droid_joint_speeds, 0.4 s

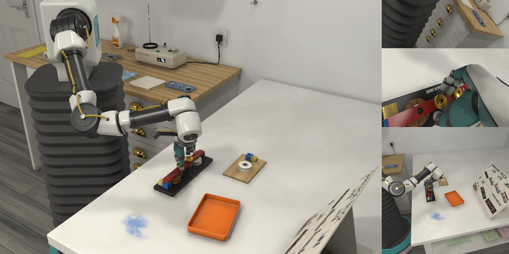R joints 14 45 89 83 -104 -86, 382 -386 69, 0 0 -100, -9 100 0, 39, tips 15 19 124, 24 74 125, 6 74 125, -10 41 60, -22 41 55. Torso joints 441. Base. Camera 364 -1542 825, 4 88 -47, 100 -4 1

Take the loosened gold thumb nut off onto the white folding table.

[-0.13, 0.08, 0.07, 0.04, 0.26, 0.24, 0.59, 0.000, 0.000, 0.000, 0.000, 0.000, 0.000, 0.000, 0.000, 0.000, 0.000, 0.000, 0.008, 0.001, -0.001, 0.008, 0.000, 0.000, 0.000, 0.000]
